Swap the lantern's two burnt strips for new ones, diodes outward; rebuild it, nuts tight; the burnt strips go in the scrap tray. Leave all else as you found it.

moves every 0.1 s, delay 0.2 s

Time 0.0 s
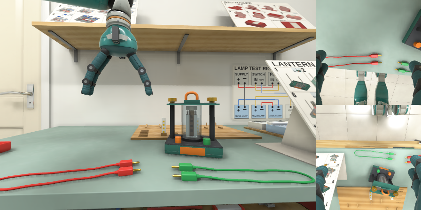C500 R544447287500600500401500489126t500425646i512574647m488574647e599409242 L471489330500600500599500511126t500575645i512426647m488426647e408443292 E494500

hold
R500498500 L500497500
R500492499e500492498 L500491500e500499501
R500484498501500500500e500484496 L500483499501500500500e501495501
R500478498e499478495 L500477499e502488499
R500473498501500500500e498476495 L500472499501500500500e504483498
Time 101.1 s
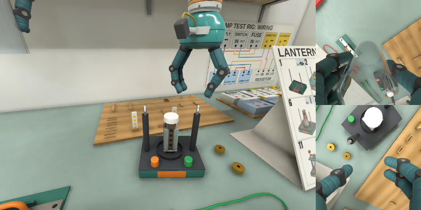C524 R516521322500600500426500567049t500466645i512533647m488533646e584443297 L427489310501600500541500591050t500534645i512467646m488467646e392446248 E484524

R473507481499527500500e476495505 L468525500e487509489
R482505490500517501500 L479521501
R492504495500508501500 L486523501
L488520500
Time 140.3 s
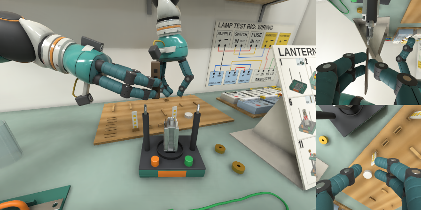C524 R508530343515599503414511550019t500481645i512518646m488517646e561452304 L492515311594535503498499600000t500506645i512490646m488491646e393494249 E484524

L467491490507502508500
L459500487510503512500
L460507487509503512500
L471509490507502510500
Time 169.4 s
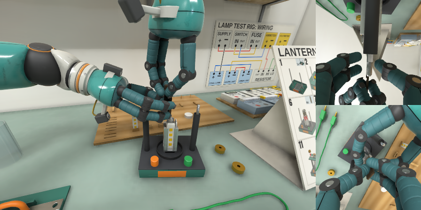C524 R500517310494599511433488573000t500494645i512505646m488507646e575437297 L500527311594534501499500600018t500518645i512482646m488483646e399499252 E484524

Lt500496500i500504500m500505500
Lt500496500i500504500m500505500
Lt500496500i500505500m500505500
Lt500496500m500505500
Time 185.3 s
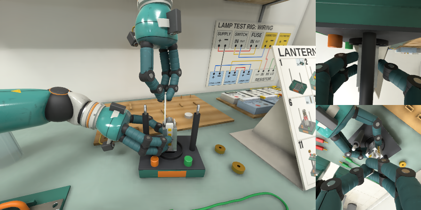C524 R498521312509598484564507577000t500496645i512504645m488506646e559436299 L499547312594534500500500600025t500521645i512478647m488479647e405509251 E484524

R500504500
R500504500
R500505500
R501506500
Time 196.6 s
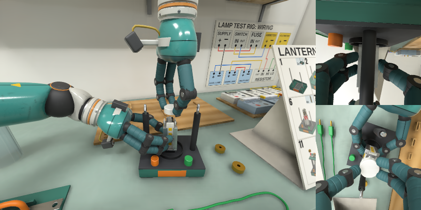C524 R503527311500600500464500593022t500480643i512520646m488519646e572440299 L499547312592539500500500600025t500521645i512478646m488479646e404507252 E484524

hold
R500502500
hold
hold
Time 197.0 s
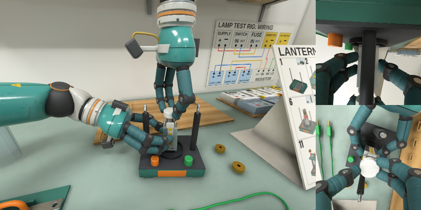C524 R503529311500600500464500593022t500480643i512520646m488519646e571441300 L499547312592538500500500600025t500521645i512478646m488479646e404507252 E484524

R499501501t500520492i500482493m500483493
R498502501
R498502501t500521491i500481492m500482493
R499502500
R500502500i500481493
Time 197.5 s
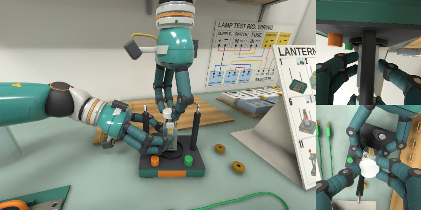C524 R503529311500600500464500593022t500480644i512520645m488519645e571442300 L499547312592538500500500600025t500521645i512478646m488479646e404507252 E484524

hold
R500501500
hold
R500501500
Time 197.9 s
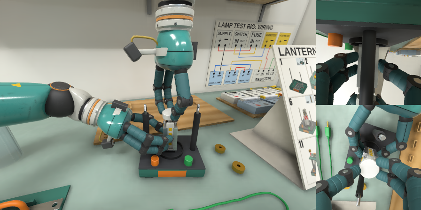C524 R502530311500600500464500593021t500480644i512519645m488518645e570442300 L499547312592539500500500600025t500521645i512478646m488479646e404507252 E484524

R500501500
R500502500
R500503500
R500504500
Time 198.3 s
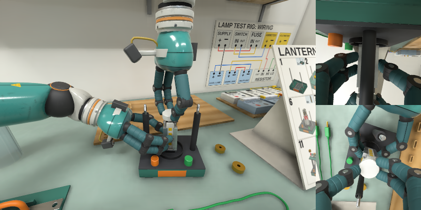C524 R503531311500600500464500593021t500480644i512519645m488518645e570443301 L499547312592539500500500600025t500521645i512478646m488480646e404507252 E484524

R500504500
R500504500
R500505500
hold
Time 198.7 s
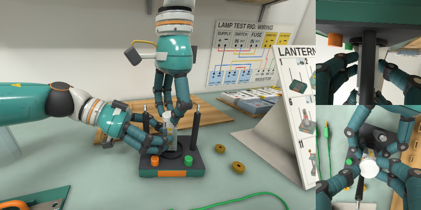C524 R502532311500600500464500593021t500480644i512519645m488518645e570443301 L499547312592539500500500600025t500521645i512478646m488480646e404507252 E484524

R501504500500501500500
hold
R501503500
hold
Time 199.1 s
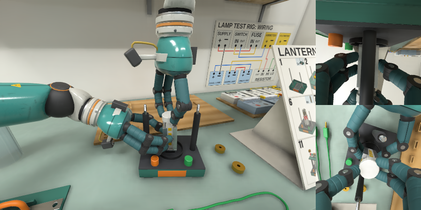C524 R502532311500600500465500594021t500480644i512519645m488517645e570443301 L499547312592538500500500600025t500521646i512478646m488480646e404507252 E484524

R500501500
R500500500
R500499500
R500498500
Rt500519493i500483494m500486495
Rt500518493i500484494m500487495
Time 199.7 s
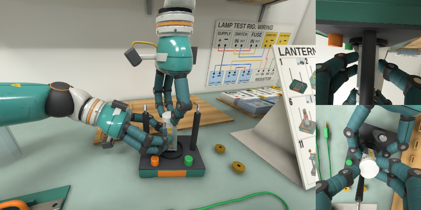C524 R503532311500600500465500594021t500480644i512519645m488518645e570443301 L499547312592538500500500600025t500521646i512478646m488480646e404507252 E484524

Rt500519493i500483494m500486495
hold
Rt500515495i500487496m500489497
R500500500t500505498i500496499m500496499
R500501500t500499500i500501500m500501500 Lt500490497i500508498m500508497
Rt500498500i500502500m500502500 Lt500497499i500503499m500503499
Rt500497500i500503500m500503500 Lt500501500i500499500m500499500
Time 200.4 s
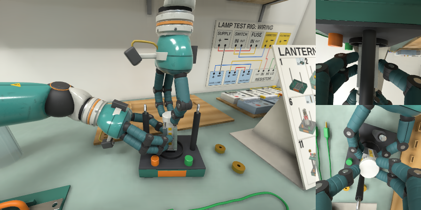C524 R502532311500600500465500594022t500479644i512520646m488519646e570443301 L499547312592539500500500600025t500521646i512478646m488480646e404507252 E484524

Rt500496500i500504500m500504500 Lt500502500i500498500m500498500
Rt500492500i500507500m500508500 Lt500503500i500497500m500497500
Rt500494500 Lt500504500i500496500m500496500
Rt500496501i500505501 Lt500511500i500490500m500490500
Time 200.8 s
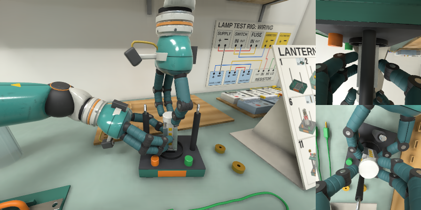C524 R502532311500600500465500594031t500475644i512523646m488523646e570443301 L499547312592538500500500600029t500523646i512476646m488477647e404507252 E484524

Rt500498501m500503501 Li500493500
Lt500507500i500495500
Ri500501500m500501500 Li500498500
R500498500
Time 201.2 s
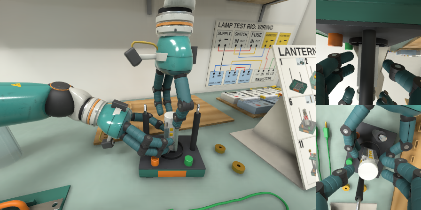C524 R503532311500600500465500594043t500469645i512529647m488529647e570443301 L499546312592538500500500600047t500533646i512468646m488469647e404507252 E484524

R501489500500499500500e502492496
R502479500500497500500t500503500i500497500m500498500e505487494 L498498500
R505474501500491500500t500507498i500495499m500495499e509487493 L489493500
R510477502500483500500t500502500i500498500m500498500 L479490499
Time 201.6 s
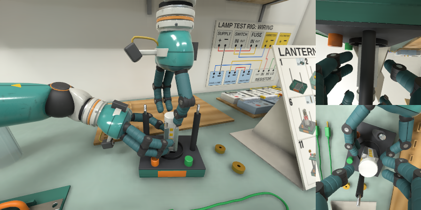C524 R503529311500600500464500593043t500469645i512530647m488529646e571442300 L499547312592538500500500600050t500534646i512467646m488467647e404507252 E484524

R517481504500471500500t500508498i500494499m500494499 L474486501501500501500
R524487505500461500500t500498501i500501501m500501501 L472486501501500503500t500504500i500496500m500496500
R528492506500455500500t500498501e527502493 L470486500501501504500t500512500i500487500m500488500
R528494505500454499500 L468487499502502506500t500514500i500485500m500485500
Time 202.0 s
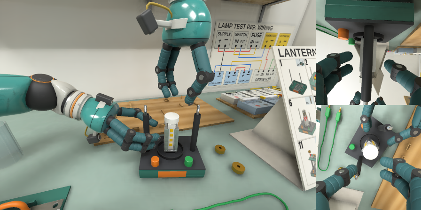C524 R508520312500600500435500576032t500475644i512525646m488525646e577439297 L490542312592540501500499600050t500534646i512467646m488467647e400504250 E484524

R527496505500454499500i500501500m500501500 L459487499504502511500
R527496506500453500500 L450486499505503516500m500494500
R527500506500453500500e524504490 L443488499506505521500
R528505505500454499500 L440490499506506524500
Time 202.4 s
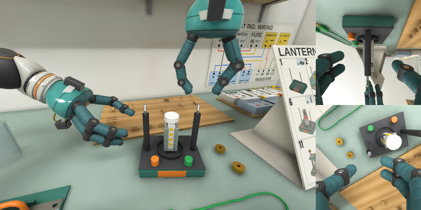C524 R520517315500600500402500519038t500472646i512527647m488527647e589440294 L474536311586551501502495600077t500548646i512453647m488453647e391495246 E484524

R527513505500455499500 L440491499506506525500
R526522505500456500500 L440492500506507526500
R520529504500465500500 L440491500505508526500
R514533503500475500500 L441491500504508526500
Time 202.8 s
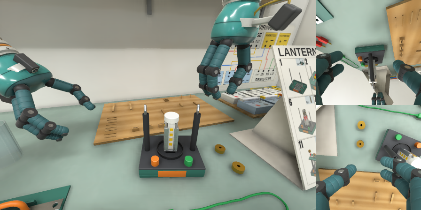C524 R532521317500600500412500452038t500472646i512527647m488527647e598444290 L448533311563578500513489598079t500549646i512452646m488452647e383478243 E484524

R508535502500484500500e501512503 L441492499504509526500
R505536501501490500500 L441492499503509526500
R502536501501495500500 L443492499502509525500
R502536500500498500500 L449496499501508522500e501483498
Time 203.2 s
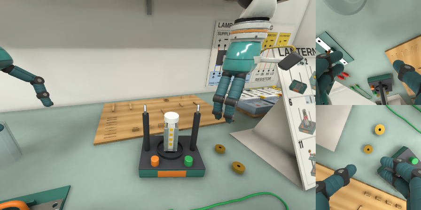C524 R538535318500600500433499426038t500472646i512527647m488527647e602450290 L421530310529596500530491595079t500549646i512452646m488452647e380466240 E484524

R501532500500499500500 L465506500500505516500e501492500
R500526500 L482514500500503509500
R500516500 L494514500
hold
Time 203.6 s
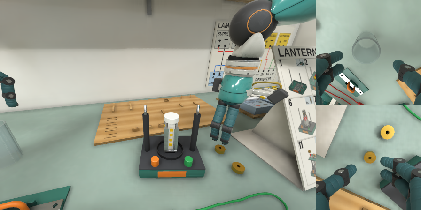C524 R538550318500600500436500423038t500472646i512527647m488527647e600457293 L402530310502600500540499592079t500549646i512452646m488452647e380460239 E484524

L500500500
hold
hold
hold
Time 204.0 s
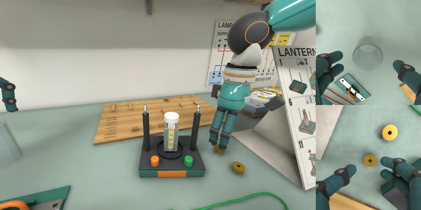C524 R538552319500600500436500423038t500472646i512527647m488527647e600459294 L401532310500600500541500591079t500549646i512452646m488452647e380461239 E484524

L501509500t500497500i500502500m500501500
L501519500t500492500i500506500m500505500
L500525500t500497500i500503500m500502500
L500524501t500492499i500507500m500506500
L501524500t500504500i500498500m500499500
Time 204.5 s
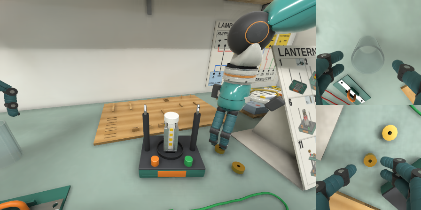C524 R538552318500600500436500423038t500472646i512527647m488527647e600459294 L401536310500600500541500591075t500546646i512454646m488453647e380463240 E484524

L501523500t500504500
L500521500
L499517500
L499510500
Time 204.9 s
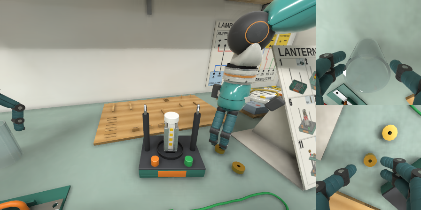C524 R538552318500600500436500423038t500472646i512527647m488527647e600459294 L401547310500600500541500591072t500545646i512456647m488455647e381468241 E484524

L500504500
hold
Lt500496500i500504500m500504500
Lt500495500i500505500
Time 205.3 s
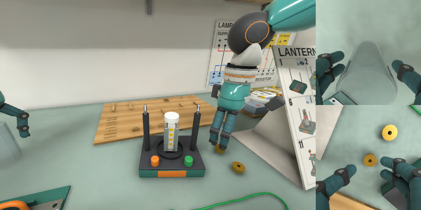C524 R538552318500600500436500423038t500472646i512527647m488527647e600459294 L401552310500600500541500591075t500547646i512454646m488454647e381471241 E484524

Li500505500m500505500
Lt500495500i500505500m500505500
Lt500496500i500505500m500505500
Lt500495500i500505500m500505500
Lt500495500i500505500m500505500
